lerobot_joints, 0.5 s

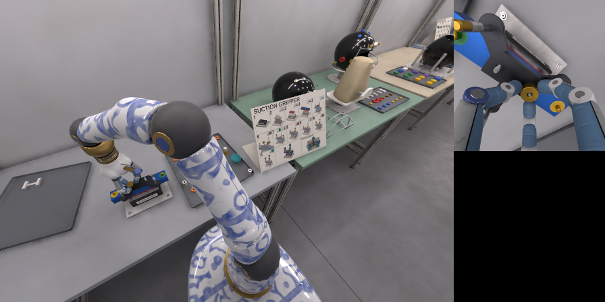R joints -17 28 19 89 -10 65 -61, 480 253 120, 0 0 -100, -17 99 0, 24, tips 0 -20 147, 18 10 147, -16 9 146. Torso joints 513. Base. Head -30 47. Camera 9 111 657, 59 -34 -73, -50 -87 0
{"j1.pos": -17.5, "j2.pos": 27.5, "j3.pos": 18.8, "j4.pos": 89.0, "j5.pos": -9.6, "j6.pos": 65.1, "j7.pos": -61.5, "grip.pos": 17, "thumb_x.pos": 0.0, "thumb_y.pos": -20.0, "thumb_z.pos": 146.5, "index_x.pos": 18.4, "index_y.pos": 10.5, "index_z.pos": 146.7, "middle_x.pos": -16.0, "middle_y.pos": 9.5, "middle_z.pos": 146.0, "t1.pos": 512.6, "forward.pos": 0.0, "left.pos": 0.0, "turn_left.pos": 0.0, "pan.pos": -30.0, "tilt.pos": 46.9}

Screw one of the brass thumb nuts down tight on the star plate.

{"j1.pos": -15.7, "j2.pos": 27.9, "j3.pos": 21.2, "j4.pos": 89.0, "j5.pos": -10.9, "j6.pos": 65.2, "j7.pos": -72.0, "grip.pos": 21, "thumb_x.pos": 0.0, "thumb_y.pos": -23.5, "thumb_z.pos": 146.6, "index_x.pos": 19.9, "index_y.pos": 11.4, "index_z.pos": 146.7, "middle_x.pos": -19.8, "middle_y.pos": 11.2, "middle_z.pos": 147.0, "t1.pos": 512.6, "forward.pos": 0.0, "left.pos": 0.0, "turn_left.pos": 0.0, "pan.pos": -30.0, "tilt.pos": 46.9}
